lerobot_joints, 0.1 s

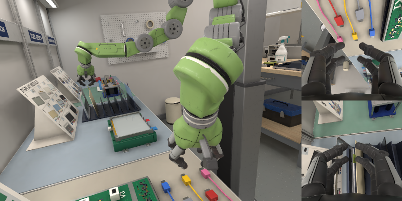R joints -1 23 37 36 108 102 -33, 664 -348 183, 18 -64 -75, -98 -9 -16, 15, tips 18 -15 147, 18 15 147, -18 16 147, -18 -15 147. L joints 53 -1 58 34 128 153 -127, 340 459 99, -9 -44 -90, 98 -21 0, 31, tips 18 23 146, 18 -23 146, -18 -23 146, -18 22 146. Torso joints 848. Base. Camera 494 805 371, -18 -94 -30, -97 22 -10
{"right_j1.pos": -1.1, "right_j2.pos": 22.9, "right_j3.pos": 36.6, "right_j4.pos": 36.5, "right_j5.pos": 107.8, "right_j6.pos": 102.3, "right_j7.pos": -33.0, "right_grip.pos": 12, "right_thumb_x.pos": 18.4, "right_thumb_y.pos": -15.4, "right_thumb_z.pos": 146.6, "right_index_x.pos": 18.4, "right_index_y.pos": 15.4, "right_index_z.pos": 146.8, "right_middle_x.pos": -18.4, "right_middle_y.pos": 15.8, "right_middle_z.pos": 146.7, "right_ring_x.pos": -18.4, "right_ring_y.pos": -15.4, "right_ring_z.pos": 147.0, "left_j1.pos": 53.0, "left_j2.pos": -1.0, "left_j3.pos": 57.7, "left_j4.pos": 34.4, "left_j5.pos": 127.9, "left_j6.pos": 152.9, "left_j7.pos": -126.6, "left_grip.pos": 24, "left_thumb_x.pos": 18.3, "left_thumb_y.pos": 23.2, "left_thumb_z.pos": 146.5, "left_index_x.pos": 18.4, "left_index_y.pos": -23.4, "left_index_z.pos": 146.2, "left_middle_x.pos": -18.4, "left_middle_y.pos": -23.2, "left_middle_z.pos": 146.1, "left_ring_x.pos": -18.4, "left_ring_y.pos": 22.2, "left_ring_z.pos": 146.1, "t1.pos": 847.5, "forward.pos": 0.0, "left.pos": 0.0, "turn_left.pos": 0.0}

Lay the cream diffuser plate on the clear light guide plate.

{"right_j1.pos": -0.7, "right_j2.pos": 22.9, "right_j3.pos": 34.5, "right_j4.pos": 36.6, "right_j5.pos": 109.2, "right_j6.pos": 99.3, "right_j7.pos": -30.6, "right_grip.pos": 12, "right_thumb_x.pos": 18.4, "right_thumb_y.pos": -15.5, "right_thumb_z.pos": 146.5, "right_index_x.pos": 18.4, "right_index_y.pos": 15.2, "right_index_z.pos": 147.0, "right_middle_x.pos": -18.4, "right_middle_y.pos": 15.7, "right_middle_z.pos": 146.8, "right_ring_x.pos": -18.4, "right_ring_y.pos": -15.6, "right_ring_z.pos": 146.4, "left_j1.pos": 53.1, "left_j2.pos": -0.9, "left_j3.pos": 57.7, "left_j4.pos": 34.3, "left_j5.pos": 127.9, "left_j6.pos": 152.9, "left_j7.pos": -126.6, "left_grip.pos": 24, "left_thumb_x.pos": 18.3, "left_thumb_y.pos": 23.2, "left_thumb_z.pos": 146.5, "left_index_x.pos": 18.4, "left_index_y.pos": -23.2, "left_index_z.pos": 146.2, "left_middle_x.pos": -18.4, "left_middle_y.pos": -23.3, "left_middle_z.pos": 146.1, "left_ring_x.pos": -18.4, "left_ring_y.pos": 22.3, "left_ring_z.pos": 146.0, "t1.pos": 847.5, "forward.pos": 0.0, "left.pos": 0.0, "turn_left.pos": 0.0}
